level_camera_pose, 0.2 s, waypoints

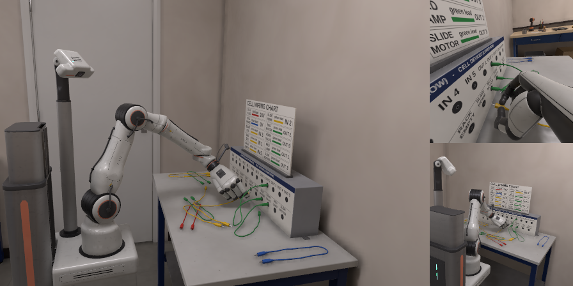R 165 526 1371, 64 75 18, 26 1 -97, 0, tips 23 53 154, 27 78 157, 9 64 88, -15 62 79, -32 60 72. Base. Camera 573, 1 20 98, 100 -4 0
R541631593564575518526501403000t500500500i500500500m500500500r500500500l500500500 B500500500

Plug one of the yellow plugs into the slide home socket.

R542632593557581514523500403001t502512494i501490494r500500499l501500500
